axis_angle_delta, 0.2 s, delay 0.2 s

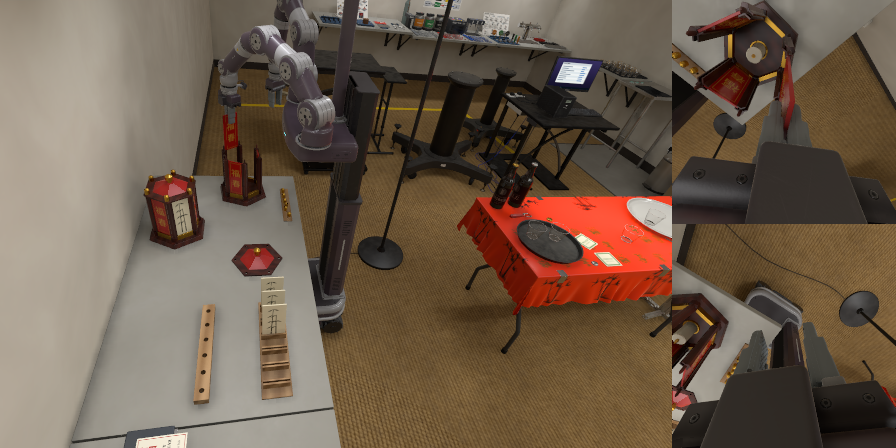R 155 -426 335, 0 0 -100, -71 -70 0, 40. L 365 -191 348, 1 1 -100, 61 -79 0, 8. Base. Camera 295 1415 1105, -22 -74 -63, -97 19 13

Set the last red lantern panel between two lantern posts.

right position: 0.0 0.0 0.0; rotation: 0.91 0.42 -0.02 0.1
left position: 0.0 -0.1 -1.1; gripper: 0.0
base: 0.0 0.0 0.0
